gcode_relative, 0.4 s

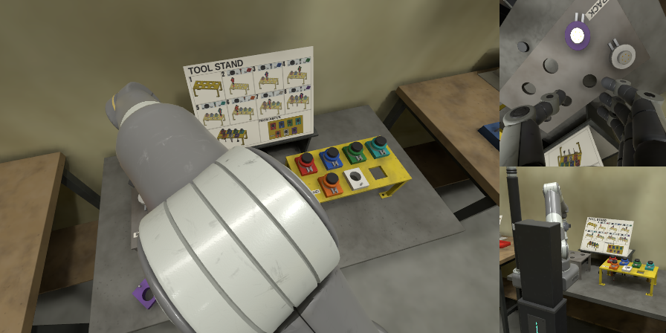R 605 270 242, 0 -1 -100, 72 70 0, 61, tips 0 -43 176, 30 41 178, 0 41 178, -30 41 178. Base. Camera 222 151 839, 52 -14 -84, -27 -96 0

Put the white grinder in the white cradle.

G91 G1 X12.8 Y80.6 Z-13.6 A0.2 B-0.3 C-2.2 S61.3
